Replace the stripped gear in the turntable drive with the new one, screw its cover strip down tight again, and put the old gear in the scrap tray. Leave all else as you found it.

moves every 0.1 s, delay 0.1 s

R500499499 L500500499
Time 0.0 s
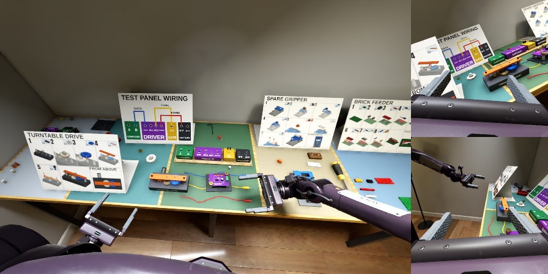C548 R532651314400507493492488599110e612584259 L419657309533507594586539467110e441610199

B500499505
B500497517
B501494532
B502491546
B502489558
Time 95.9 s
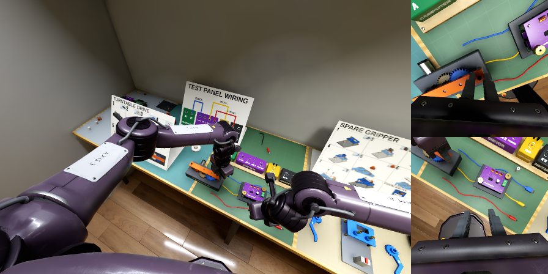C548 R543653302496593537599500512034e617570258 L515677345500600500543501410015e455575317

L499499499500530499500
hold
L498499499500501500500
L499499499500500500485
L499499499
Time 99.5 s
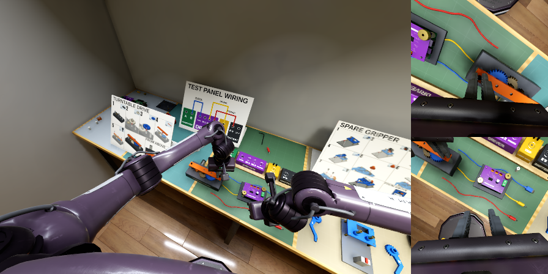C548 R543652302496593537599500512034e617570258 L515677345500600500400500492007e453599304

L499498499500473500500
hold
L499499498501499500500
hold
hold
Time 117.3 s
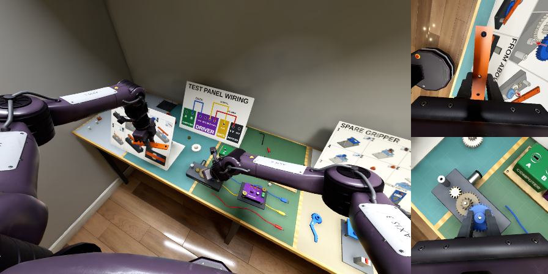C548 R505680351484589543593499536021e576585286 L433653374500600500522500598025e405556310

R500486498
R502485499
R510485501500503500500
R522487504500505500500
R534493507500506500500
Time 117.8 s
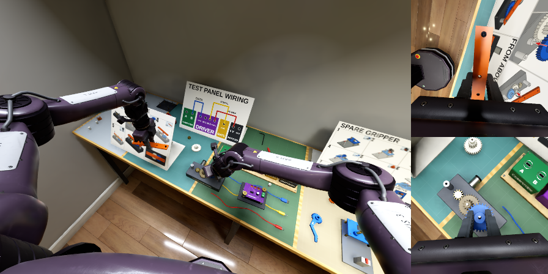C548 R507672352485589543594499534021e579582287 L433653374500600500522500598025e405556310

R544499510500507500500
R548505510500508500500
R547511510500508500500
R541517508500508500500 L500499498
R534520507500508500500
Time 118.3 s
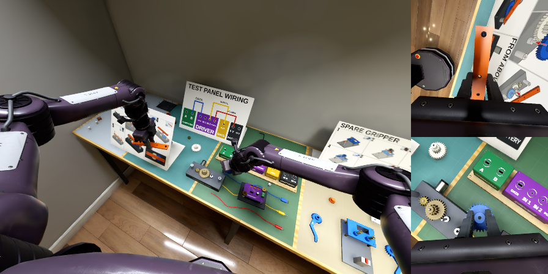C548 R529674357491589544598500521021e590580282 L433653374500600500522500598025e404556310

R522521504501507500500
R512519501501505500500
R505510500
R502502499500501500500
hold
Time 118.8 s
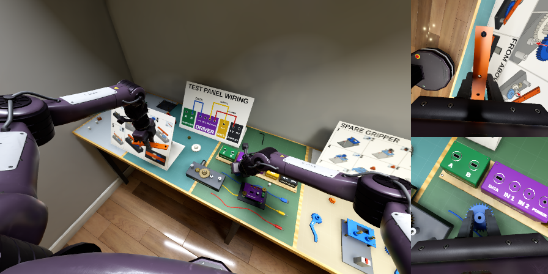C548 R540684360496589545599500510021e590584280 L433653374500600500522500598025e404556310

hold
R500507498
R500515499
R500515499
R501511499
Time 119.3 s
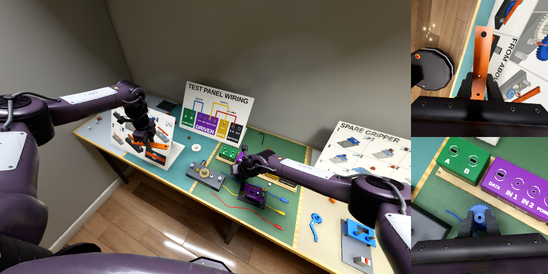C548 R539688360496589545600500510021e588586280 L433653374500600500522500598025e404556310

R501508498
R501505498
R500503498
R501503498500500500513
hold
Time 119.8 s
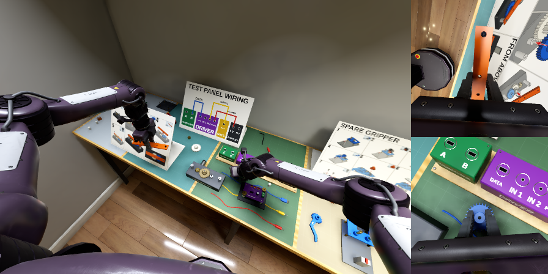C548 R539692360496589545599500510021e586588280 L433653374500600500522500598025e404556310

R501500499
hold
hold
hold
R501495499
R501491499
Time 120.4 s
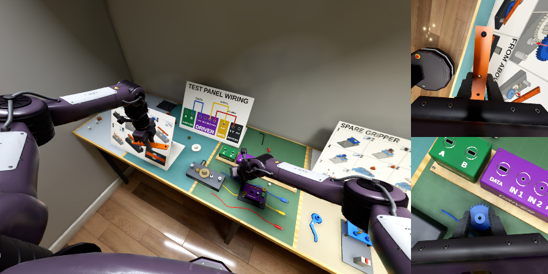C548 R540692359496589545599499510034e586588280 L433653374500600500522500598025e404556310

R501489499
R500487498
R498480499501498501500
R494473498501496501497
R484468497501494500500e504484506
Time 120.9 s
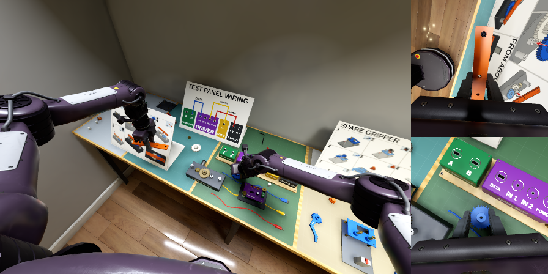C548 R539684359494589546599500512034e589585280 L433653374500600500522500598025e404556310

R472465497501493500500
R461470496501492501500
R455476495501492501500
R452485494501493500500
R451490494502493500500
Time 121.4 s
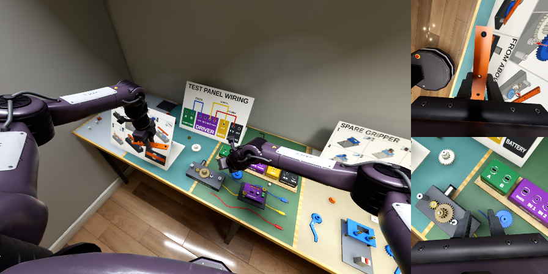C548 R519669358487588546597500526031e588579284 L433653374500600500522500598025e404556310

R453496494502492501500
R460501495502493501500
R470506496502494501500
R480509497502495501500
R491506497
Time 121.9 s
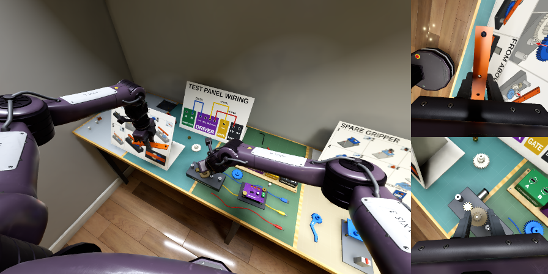C548 R498669356480586547592500538031e575581289 L433653374500600500522500598025e405556310

R499501498500499500500
hold
hold
R500506499
R501514499
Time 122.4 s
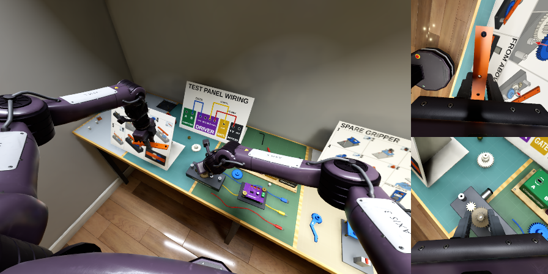C548 R496671356479586547592500540031e573582289 L433653374500600500522500598025e405556310

R501516499
R501514499
R501511499501500500500
R501508498
R501505498
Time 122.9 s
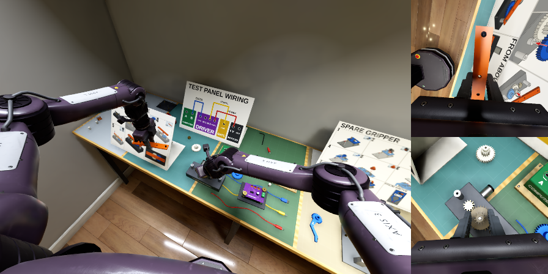C548 R496679356480586547592500540031e570585288 L433653374500600500522500598025e405556310

R501503499
R501502499
hold
hold
R500498498500500500469
hold
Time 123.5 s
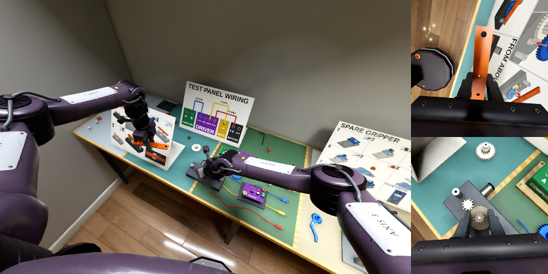C548 R496681356480586548592500540031e570586288 L433653374500600500522500598025e405556310

hold
R501499499
hold
hold
hold
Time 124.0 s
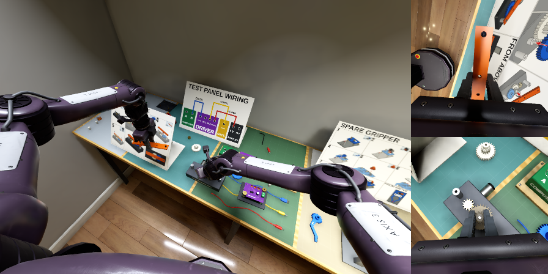C548 R496680356480586547592500540015e570586288 L433653374500600500522500598025e405556310

hold
R501496499
R501493499
R501490499
R501489499
R501488498
R501486499
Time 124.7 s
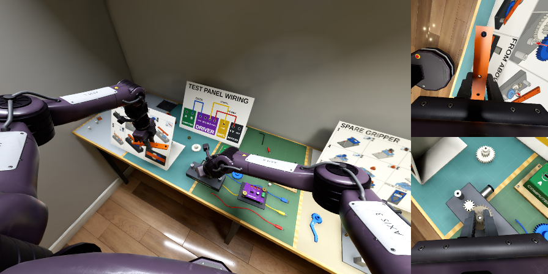C548 R496677356480586547592500540015e571584288 L433653374500600500522500598025e405556310

R501483499
R501481499
R501475498
R501466499
R502457498
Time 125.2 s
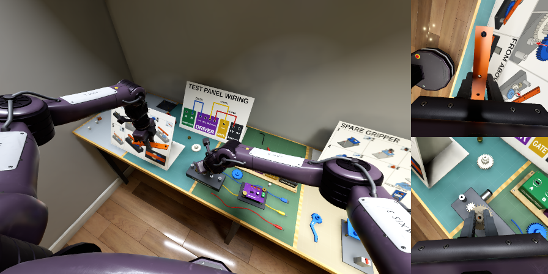C548 R496667356480586548592500540015e574580289 L433653374500600500522500598025e405556310

R502450498
R504448498
R505448498e506475505
R508448497
R512449496
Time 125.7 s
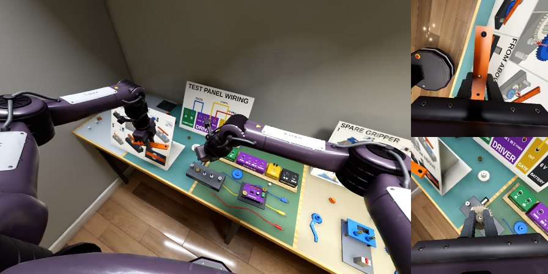C548 R498640356479585548592500540015e580569291 L433653374500600500522500598025e405556310

R520453494
R528458493
R532464493
R530469492
R522474494
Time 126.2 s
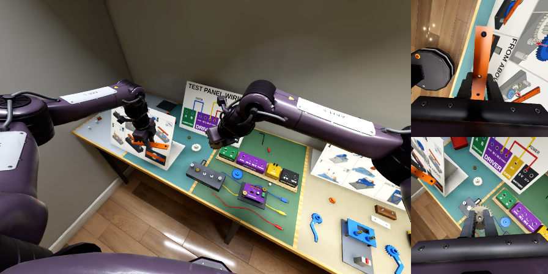C548 R509616353480585548592500540015e591557288 L433653374500600500522500598025e405556310

R513479496e508484496
R505487498e502487499
hold
hold
hold
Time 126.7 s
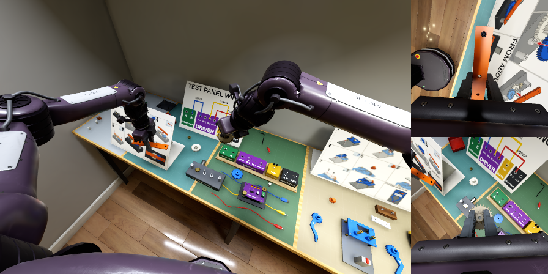C548 R516606352480586547592500540015e595551285 L433652374500600500522500598025e404556310

hold
hold
R502500498
hold
hold
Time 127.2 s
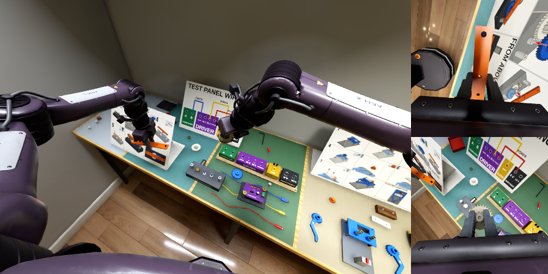C548 R516607352480586547592500540015e595551285 L433652374500600500522500598025e404556310

R501499498
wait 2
B501501501
B505505506
B512511512
B518518518
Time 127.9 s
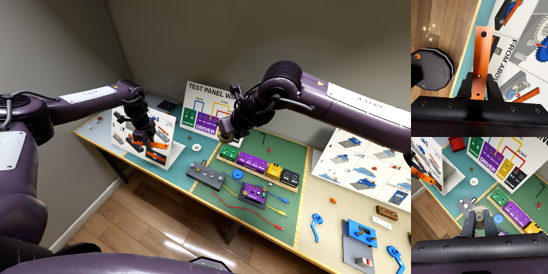C548 R516606352479585548592500540015e595551286 L433652374500600500522500598025e404556311

B523524523
B528528529
B532532534
B535537538
B538540540
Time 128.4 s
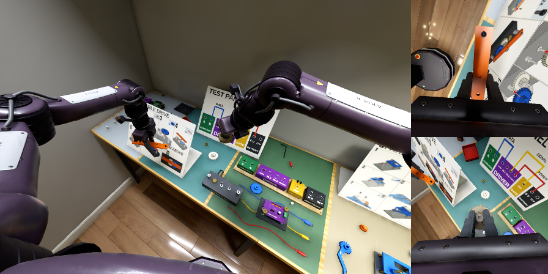C548 R516607352479586547592500540015e595551285 L433652374500600500522500598025e404556310

B541542543
B542544545
B543546546
B543545545
B542544544
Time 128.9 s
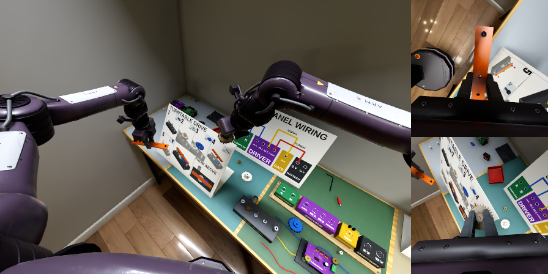C548 R516607352480586547592500540015e595551285 L433652374500600500522500598025e404556310

B540542543
B537540541
B535537538
B532532533
B527527528
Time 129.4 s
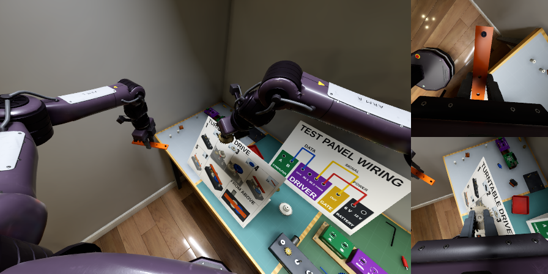C548 R516607351480586547592500540015e596551284 L433652373500600500522500598025e404556309

B522522523
B517517517
B511511512
B505505506
hold
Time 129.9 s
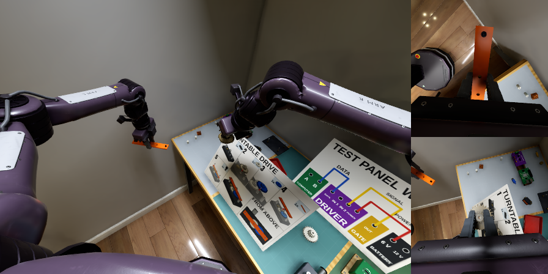C548 R516607351480586547592500540015e597551283 L434652373500600500522500598025e405555309

hold
hold
hold
hold
hold
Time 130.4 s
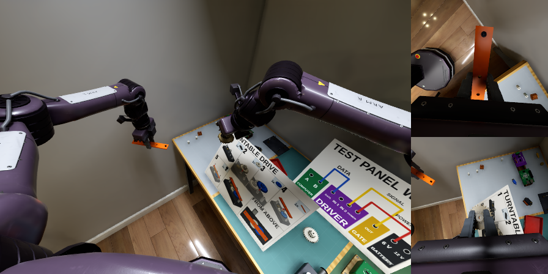C548 R516606352480586548592500540015e595551285 L433652374500600500522500598025e404556310

hold
hold
hold
hold
hold
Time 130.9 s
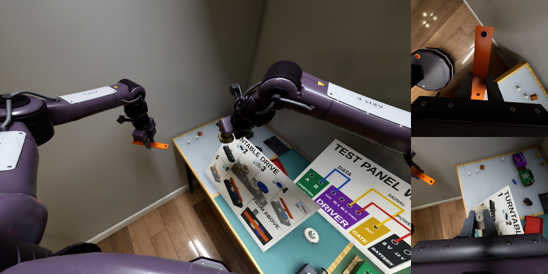C548 R516607352480586547592500540015e595551285 L433652374500600500522500598025e404556310

R508493500500502500500e501492500
R518488502499505500500e507483494
R532492504499507500500e513490490
R544501506499508500500e518499486
R552509508499508500500
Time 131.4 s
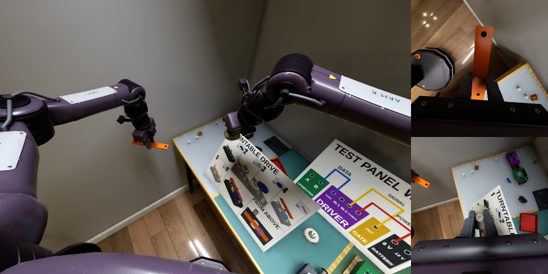C548 R524604353483586548594500534015e599547282 L433653374500600500522500598025e405556310

R553515509500508500500
R551519509500509500500
R549523507500509499500
R546526507500508499500
R545530507500508500500
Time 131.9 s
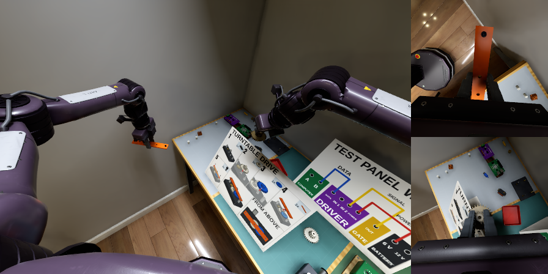C548 R551613358491587549598500518015e610551272 L433652374500600500522500598025e404556310

R544533507500509500500
R541535506500509500500
R538538506501508500500
R535541505501508500500
R531543504501509500500
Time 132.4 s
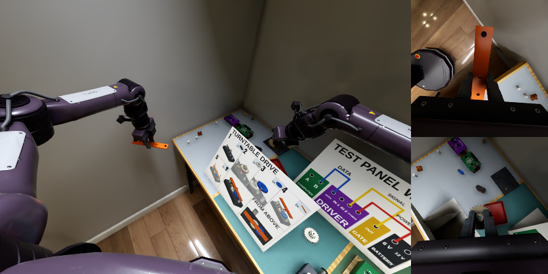C548 R575632363499587549600500502015e614559266 L433652374500600500522500598025e404556310

R527546503501509500500
R521548503501508500500
R517549502501508499500
R513548501501509499500
R508544501502508500500
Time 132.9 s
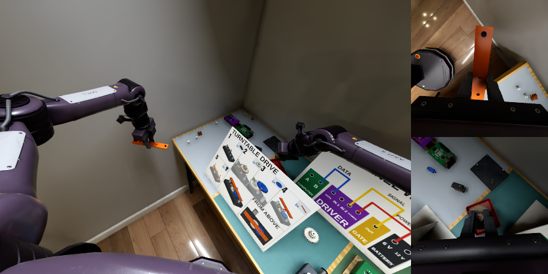C548 R589659365508587549599499485015e612570266 L433652374500600500522500598025e404556310

R503535499502507500500
R501525499501506500500
R500513499
hold
hold
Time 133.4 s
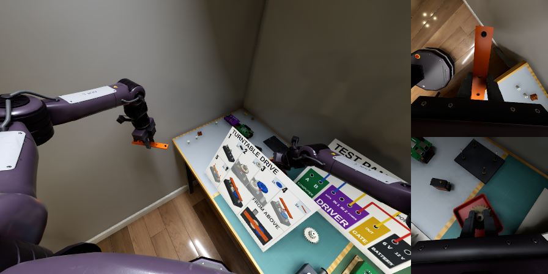C548 R592676366514586549596500474015e606579268 L433652374500600500522500598025e404556310

hold
hold
hold
R498499500
R498498500
hold
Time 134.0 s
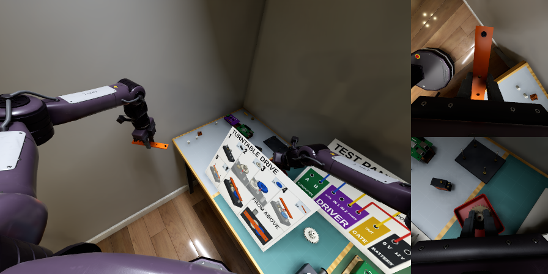C548 R591676366514586549597500474015e606579269 L433652374500600500522500598025e404556310

hold
hold
R498506497
R497514496
R497516495
R498514496501500500500
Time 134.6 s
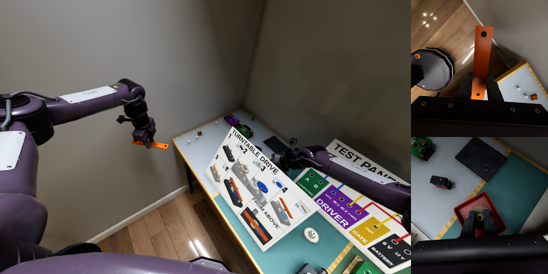C548 R590679365514586549597500474015e605580269 L433652374500600500522500598025e404556310

R498512497
R499510497
R500506498
R501504499
R501503499
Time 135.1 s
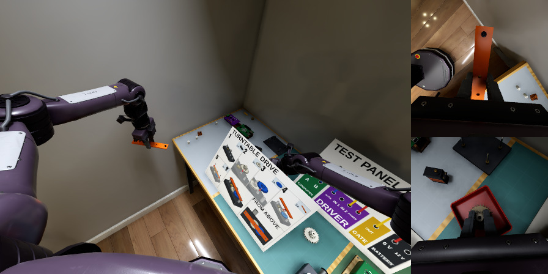C548 R590686364514586550597500474015e603583269 L433652374500600500522500598025e404556310

R500502498500500500516
hold
hold
R500499499
hold
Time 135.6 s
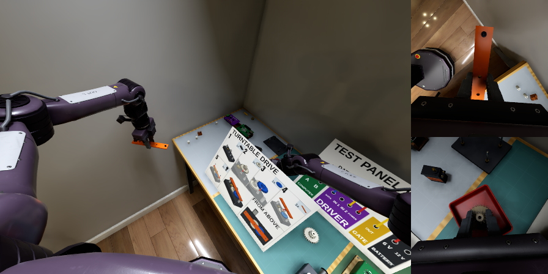C548 R590687364514586550597500474030e602584270 L433652374500600500522500598025e404556310

hold
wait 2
R500495499
R500492499
R501489498
R501486498
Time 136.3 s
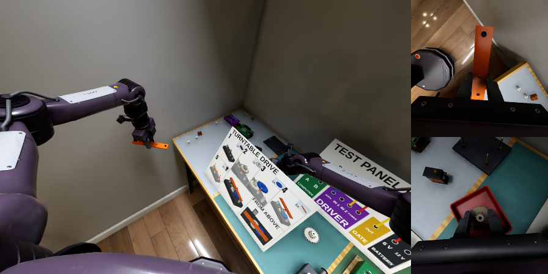C548 R590686365514586550597500474031e603583270 L433652374500600500522500598025e404556310

R503478497
R505471494500501500500
R513464487
R520459481500501500500
R526461473500501500500
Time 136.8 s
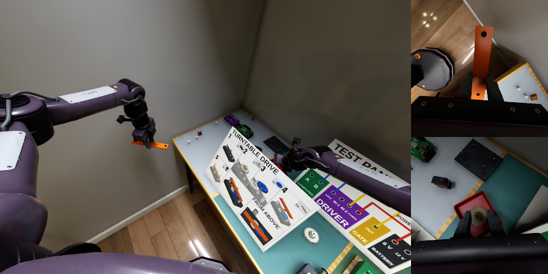C548 R593672362514586550596500473031e611577264 L433652374500600500522500598025e404556310

R528466468500501501500
R530472463
R529477459500501500500
R528480456500502500500
R525484454
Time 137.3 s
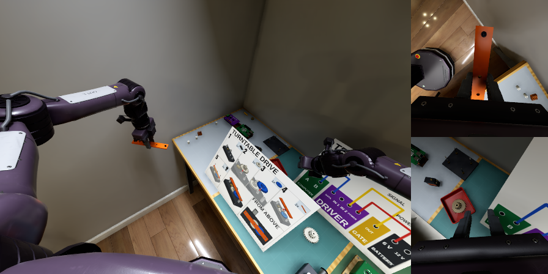C548 R608655344515585550596500471031e624566243 L433652374500600500522500598025e404556310

R521489451499501500500
R517494448
R510500447500501500500
R503506447
R495513449500501500500
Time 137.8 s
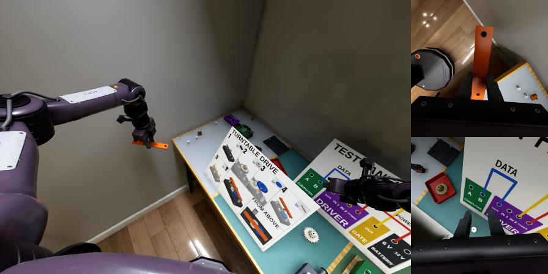C548 R618650317516586549595500469031e628557217 L433652374500600500522500598025e404556310

R488520452
R482528459500501500500
R479535467500502500500
R480539476
R484539484
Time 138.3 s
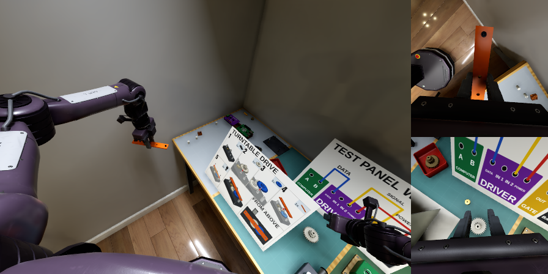C548 R611663293517586549594500467031e626553207 L433652374500600500522500598025e404556311

R490533491501501500500
R495525495
R498514497
hold
hold
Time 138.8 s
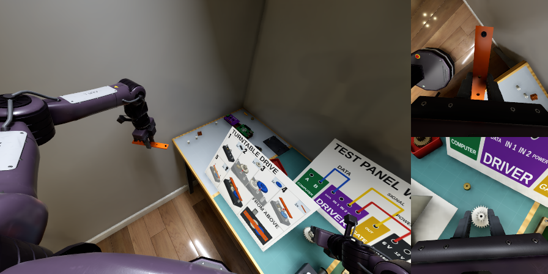C548 R606679288518585549594500465031e627561214 L433652374500600500522500598025e404556311

hold
R501506500e501502509
R501513501499500500500
R502514502
R501513499
